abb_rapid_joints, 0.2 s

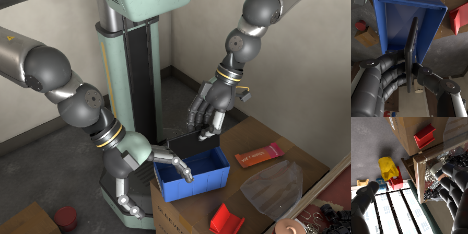R joints 98 84 -107 115 -45 -3 39, 552 -362 174, 51 31 -80, 6 92 39, 99, tips 0 -59 145, 23 57 146, 0 57 147, -23 58 147. L joints 83 7 -88 91 -65 -2 -27, 466 -173 153, -4 -45 -89, 95 -30 11, 2, tips 0 11 144, 23 -9 146, 0 -9 146, -23 -8 147. Torso joints 705. Camera 859 -576 711, -57 47 -67, 64 77 -1
T_ROB_R: MoveAbsJ [98.0,83.6,-107.2,115.2,-44.6,-2.8,39.2], vmax, fine, tool0;
T_ROB_R: g_MoveTo 99.0;
T_ROB_R: Set_thumb [0.0,-59.3,145.0];
T_ROB_R: Set_index [23.0,57.5,146.4];
T_ROB_R: Set_middle [0.0,57.4,146.6];
T_ROB_R: Set_ring [-23.0,57.6,146.8];
T_ROB_L: MoveAbsJ [83.1,6.7,-87.9,91.1,-65.1,-1.6,-26.8], vmax, fine, tool0;
T_ROB_L: g_MoveTo 1.6;
T_ROB_L: Set_thumb [0.0,10.6,143.9];
T_ROB_L: Set_index [23.0,-8.7,146.4];
T_ROB_L: Set_middle [0.0,-8.7,146.3];
T_ROB_L: Set_ring [-23.0,-8.4,146.6];
Set_torso [705.4];

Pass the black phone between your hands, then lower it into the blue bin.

T_ROB_R: g_MoveTo 99.4;
T_ROB_R: Set_index [23.0,57.0,146.3];
T_ROB_R: Set_middle [0.0,56.9,146.5];
T_ROB_R: Set_ring [-23.0,57.9,146.7];
T_ROB_L: MoveAbsJ [84.2,5.2,-89.4,90.4,-65.0,-1.8,-31.3], vmax, fine, tool0;
T_ROB_L: g_MoveTo 0.0;
T_ROB_L: Set_thumb [0.0,-17.2,127.1];
T_ROB_L: Set_index [23.0,8.1,138.6];
T_ROB_L: Set_middle [0.0,8.2,138.4];
T_ROB_L: Set_ring [-23.0,10.5,136.7];
